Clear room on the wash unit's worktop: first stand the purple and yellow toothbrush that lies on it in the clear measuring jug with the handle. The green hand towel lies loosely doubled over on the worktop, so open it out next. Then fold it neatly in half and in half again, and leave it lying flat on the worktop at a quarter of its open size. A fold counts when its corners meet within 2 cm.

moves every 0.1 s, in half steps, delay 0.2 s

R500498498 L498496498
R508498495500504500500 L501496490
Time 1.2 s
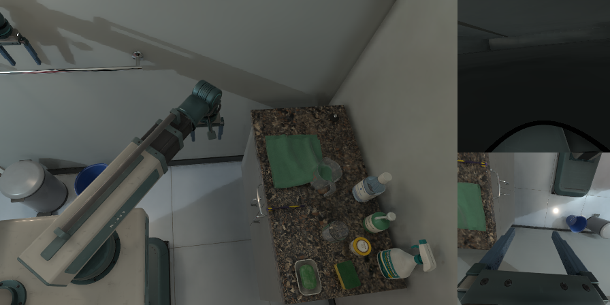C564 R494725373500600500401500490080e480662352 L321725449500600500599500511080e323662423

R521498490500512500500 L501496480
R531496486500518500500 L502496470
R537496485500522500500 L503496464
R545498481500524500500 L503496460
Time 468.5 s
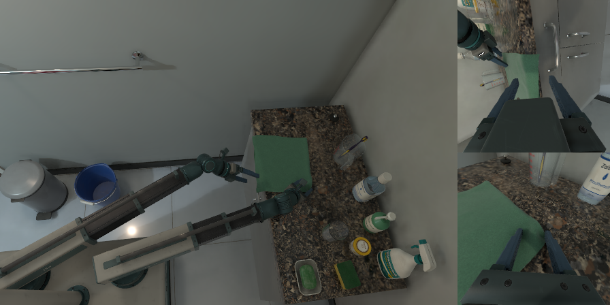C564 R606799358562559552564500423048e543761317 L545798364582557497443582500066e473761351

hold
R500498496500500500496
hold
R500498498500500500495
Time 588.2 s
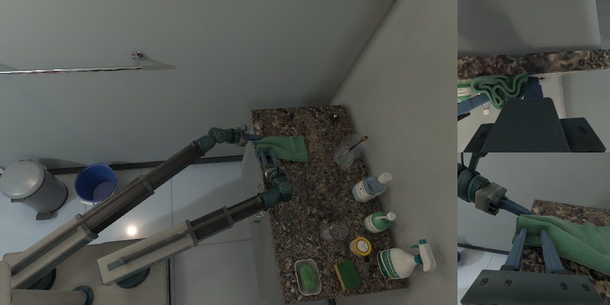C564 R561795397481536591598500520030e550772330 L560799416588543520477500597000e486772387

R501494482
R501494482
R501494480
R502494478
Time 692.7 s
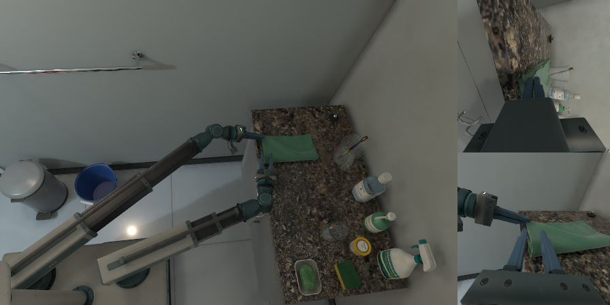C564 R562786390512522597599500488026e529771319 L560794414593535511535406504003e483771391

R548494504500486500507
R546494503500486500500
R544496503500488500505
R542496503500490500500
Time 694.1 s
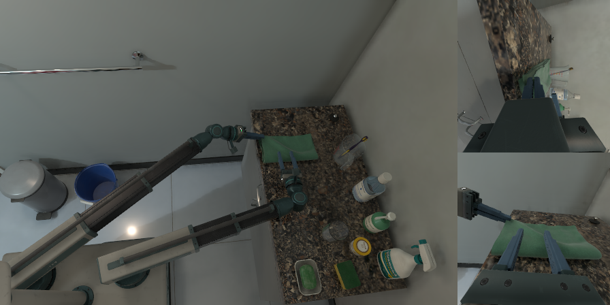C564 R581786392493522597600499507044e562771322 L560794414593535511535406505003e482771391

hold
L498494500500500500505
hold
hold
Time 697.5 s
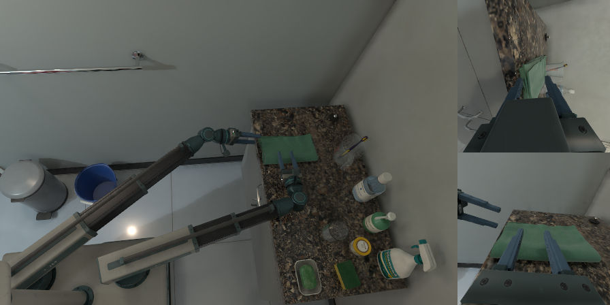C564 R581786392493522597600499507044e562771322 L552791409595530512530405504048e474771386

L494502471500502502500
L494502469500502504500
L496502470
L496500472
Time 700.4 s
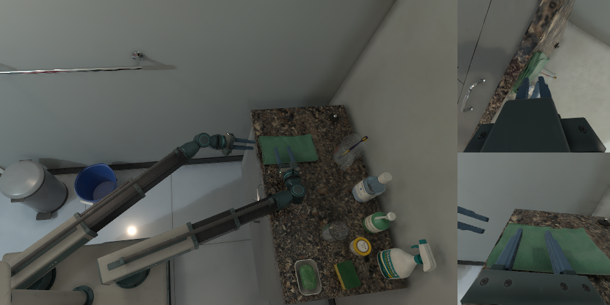C564 R579788399490526596599500510048e562771329 L548791403595531510517427566020e470771379

R498502502496500498500 L499496512466488497496
R496504502496500498500 L501498512466488497500
R496506502494500500500 L503498512468490498500
R498506500494500500500 L505498510468490498500
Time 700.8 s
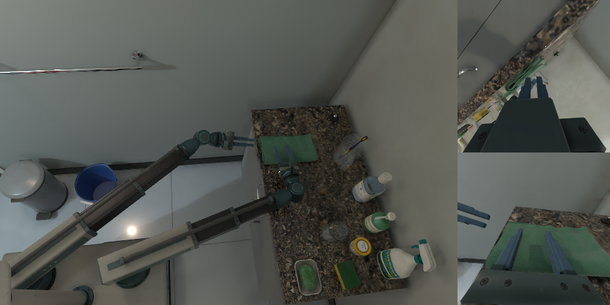C564 R578790400490528595599499511048e561771330 L548791406594531510508447584012e470771382

R498506500494500500500 L507500511468490498496
R498506502494500500500 L507500509470490500500
R500506502494500500500 L507500509472490500500
R500506500494500500500 L507500509474490500500
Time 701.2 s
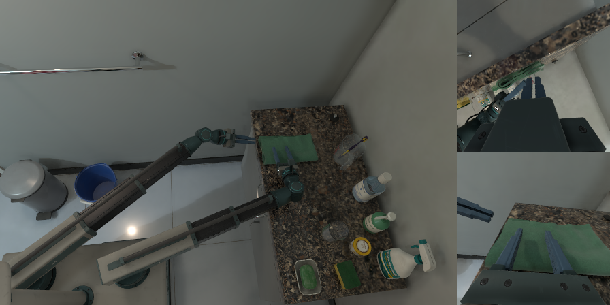C564 R578792401490533594599500511048e561771331 L550792409594532510501469595005e471771385

R498506500494500498500 L508500507476490500495
R496506500494500498500 L508500505478492500500
R498506498494500500500 L506500504480494501500
R498504498 L506500506482494501500
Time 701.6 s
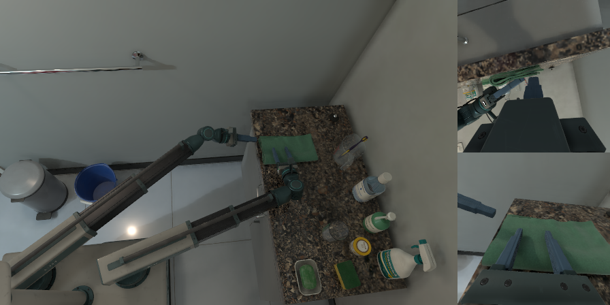C564 R578795401490536593599499511048e561771333 L552793411593534510493489599000e474771387

R498500500496500500500 L504498504488494501500
hold
hold
L498496500500500500500
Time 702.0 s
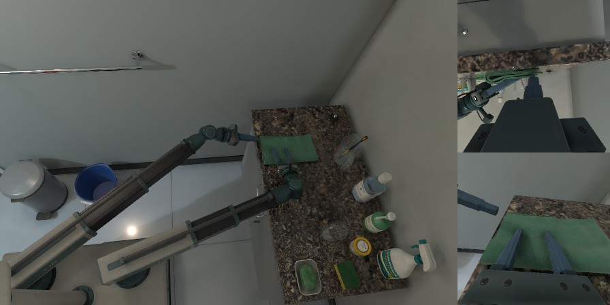C564 R578796401490539592599500511048e561771333 L553794412593536510489500599000e476771389

hold
L496496498504502500500
L490494497510504501500
L484494497516506501514
L482496497520508501506
L482496497522508504507
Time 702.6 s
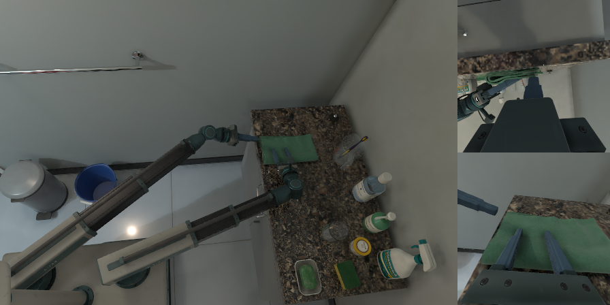C564 R578796401490539592599500511048e561771333 L552794412593536510491497600000e475771388

L482496497524508504500
L480496497524510502500
L480496497526510504494
L482496497530510504505
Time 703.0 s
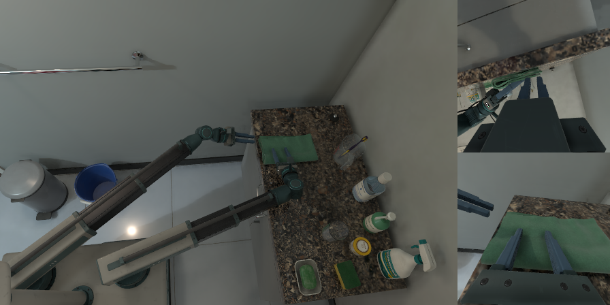C564 R578796401490539592599500511048e561771333 L549794411593536510497480598014e472771388

L482496497530512504500
L484496497530512504500
L488496497532512504500
R496496498 L492496495534514504504
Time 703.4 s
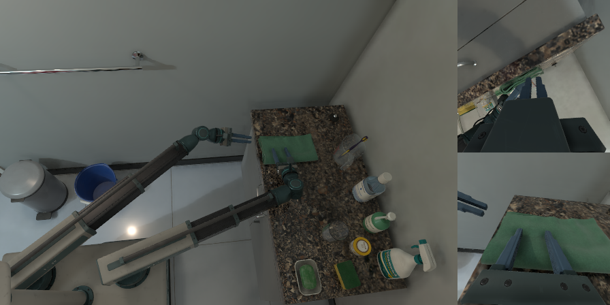C564 R578796401490539592599500511048e561771333 L545794411593536510506460591009e468771387

R494496498 L494496498534514504500
R490496497 L498496498534514504503
R488496497 L498496498534512504500
R488496497 L498498498532512504503
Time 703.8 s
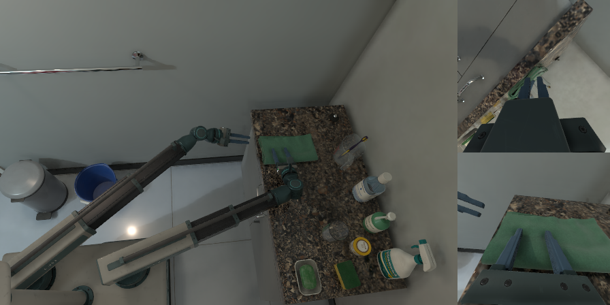C564 R578796401490539592599500511048e560771333 L543794410593536510516439577013e466771387

R486496497 L500498498532514504500
R484496499 L500500498532514506503
R482496499 L500500498532512506500
R482496497 L500500498532512504503
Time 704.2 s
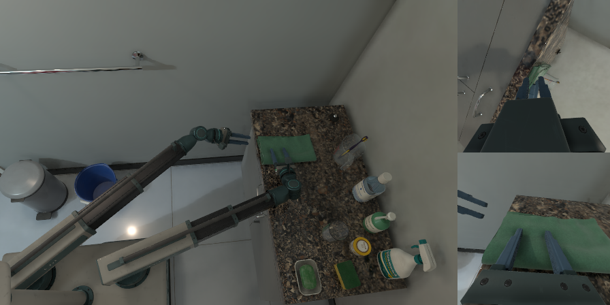C564 R576797401490539591599500510048e558771333 L543795410593537510525422557019e467771387

R482496497 L500500500530512504500
R482496497 L502500500528512506503
R482496497 L502500498526510504500
R484496497 L502498498524510504500
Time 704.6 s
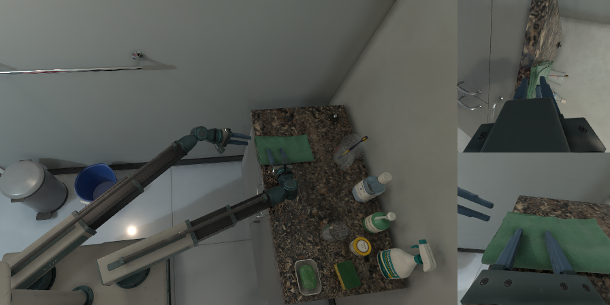C564 R572797400490539591599500511048e555771333 L543796410592538510533412534025e467771387

R484496499 L500498498522510504500
R484496499 L500500500520508503504
R486496497 L502500500518508503500
R490496495 L502498498512506503500
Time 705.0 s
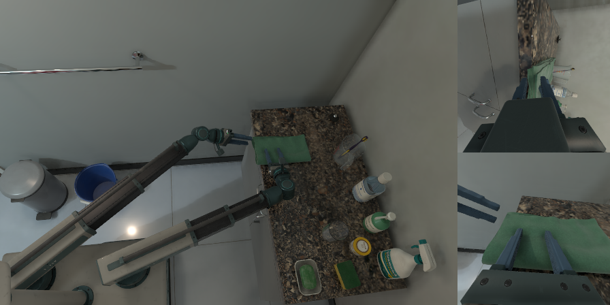C564 R569797400490539591599500511048e552771332 L544796410592539510538408515028e468771387

R494496498 L500496498506502500500
L498496498502500500500
hold
hold
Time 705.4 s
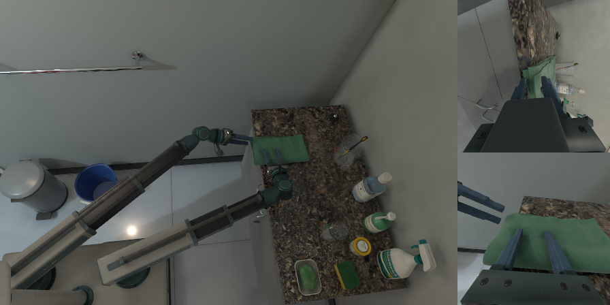C564 R567796400490539591599500511048e550771332 L545797410591540510540408504032e469771387

L502498500500500502500
L506500500
L508502501500500502500
L510502501500500504500
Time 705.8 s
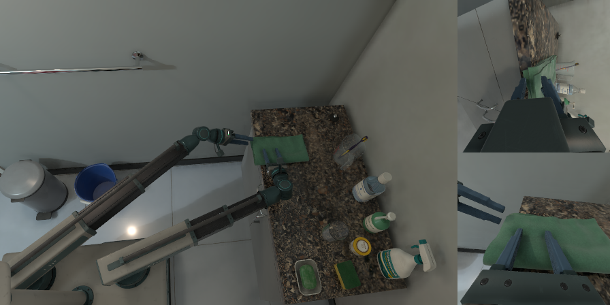C564 R567796400490539591599500511048e550771332 L545797410591541510540409504032e469771387

L512502501500500504500
L512502501500500504500
L512502499
L512502499500500502504
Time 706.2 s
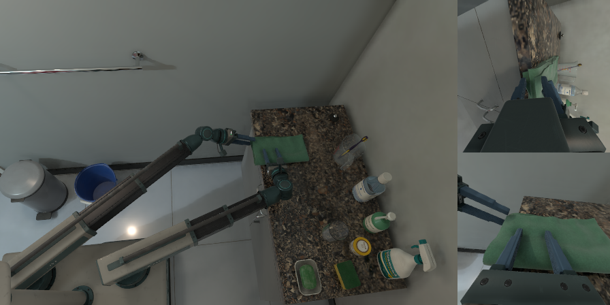C564 R567797400490539591599500511048e550771332 L548799411590543510542410505032e472771387

L510500499500500502500
L508500499500500502500
L508498499
L506498498500500502497
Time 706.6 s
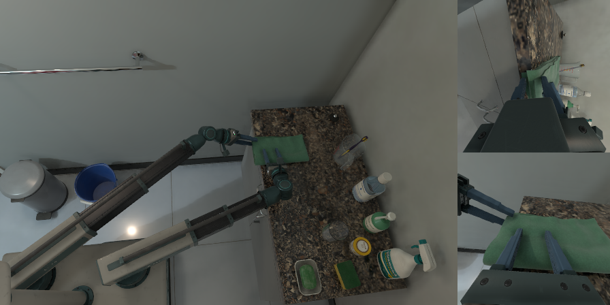C564 R567797400490539591599500511048e550771332 L550800411589544510544410505033e475771388

hold
L500496500
hold
hold
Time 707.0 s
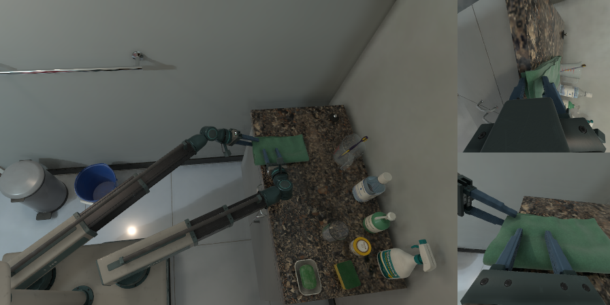C564 R567797400490539591599500511048e550771332 L552800411589545509545411505036e477771388

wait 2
L498494498
L498492498500500498500
L498490498
L496490500500500498500
L496488500500500496500
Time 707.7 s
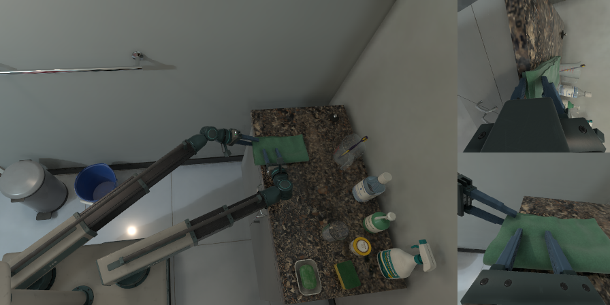C564 R567797400490539591599500511048e550771332 L552800411589545509544410505033e477771388

L498488500500500496500
L498488498500500496500
L496486498500500496500
L496486498500500496500
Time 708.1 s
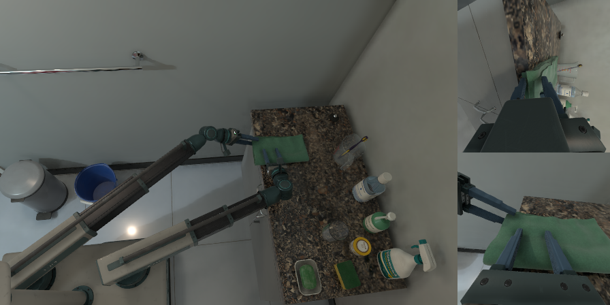C564 R567797400490539591599500511048e550771332 L551798411590542509542409505033e476771388

L496486498502500496503
L496484498502500494500
L496484498500500494497
L498486498504502496500
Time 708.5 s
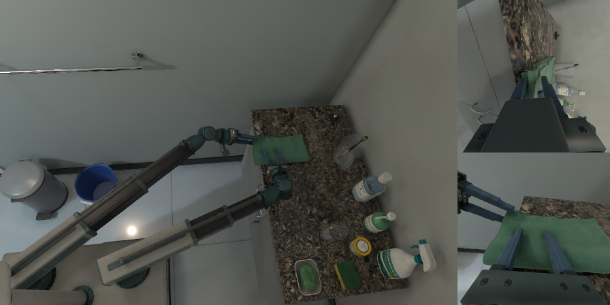C564 R567797400490539591599500511048e550771332 L551796411592539510539408504033e475771388

L500486498506502496500
L500484498510504497500
L500486496512504497500
L498486496516506497500
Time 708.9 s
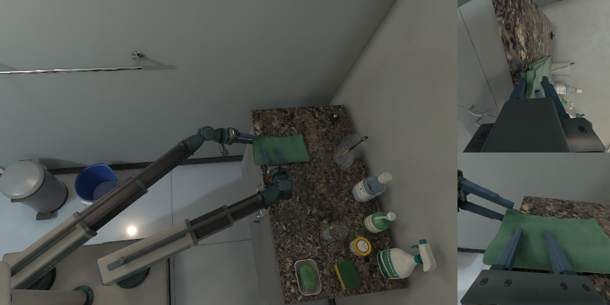C564 R567797400490539591599500511048e550771332 L551794410593536510536407500036e474771387

L498488494522508500500
L498488494526510500500
L501488492530510500500
L499490492534510501500
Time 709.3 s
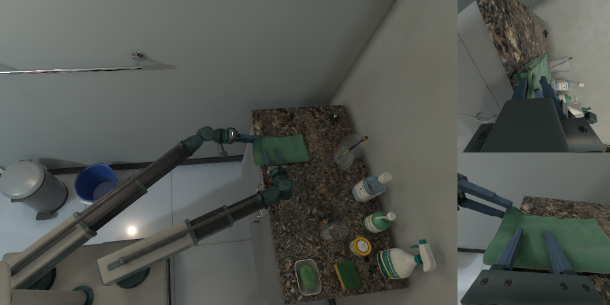C564 R567797400490539591599500511048e550771332 L551792410594533510534407485030e473771387

L499490492534512503500
L499492492534512503500
L501492492534510503500
L501492492532510502500
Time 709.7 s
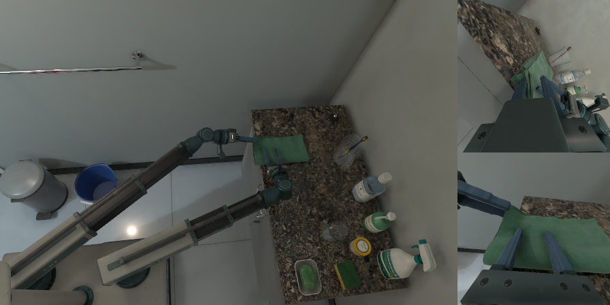C564 R567796400490539591599500511048e550771332 L551791408595531510532415459030e473771385

L500492494528508502500
L498494496516504501500
hold
hold
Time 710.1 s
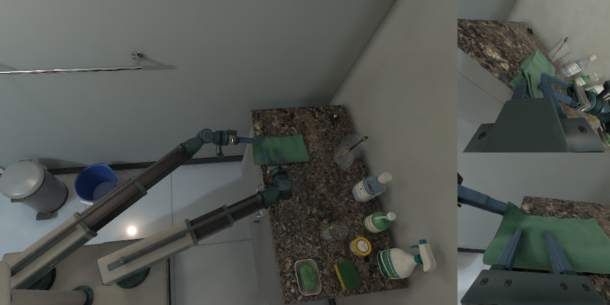C564 R567797400490539591599500511048e550771332 L551791407595530510530426439030e473771384

hold
L498494498504502500500
L498494496510504501500
L498494496512504501500
L500494496512504501500
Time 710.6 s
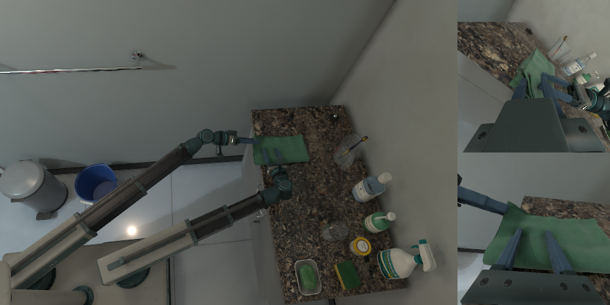C564 R567797400490539591599500511048e550771332 L551791407595530510529428437030e473771384

L500496496514504501500
L498496496514504501503
L498494496514504501500
L498494496514504501500
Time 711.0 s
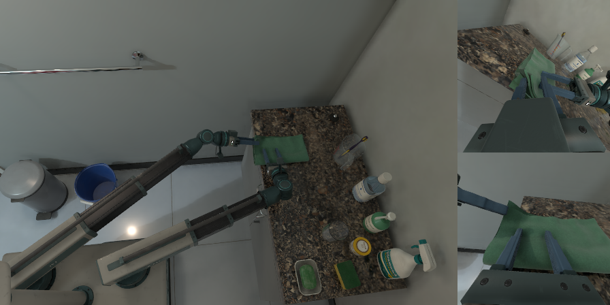C564 R567797400490539591599500511048e550771332 L552790406595529510528435429030e473771383

L498496496512504501500
L498496496510502501497
L498496498508502501500
hold
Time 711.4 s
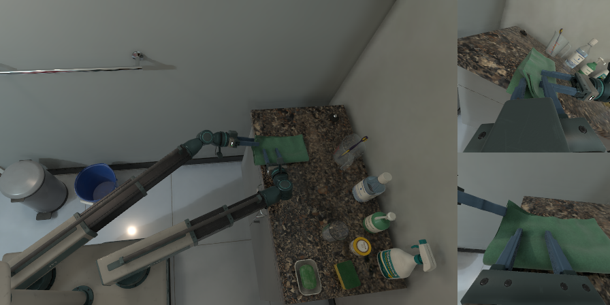C564 R567797400490539591599500511048e550771332 L551790405595529510526443422033e473771382

hold
L498498502500500502497
L498500504
L496500506500500502497
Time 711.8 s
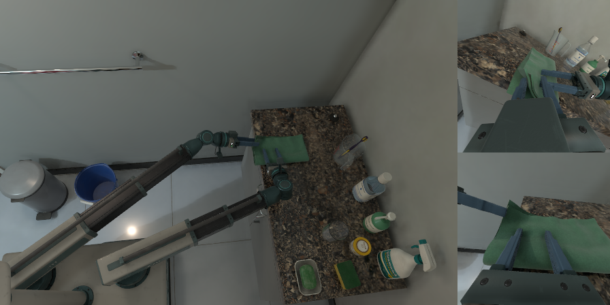C564 R567796400490539591599500511048e550771332 L551790405595529510526445421027e473771382

L496500506500500502500
L498500506500500502497
L500498504
L500496502500500500497
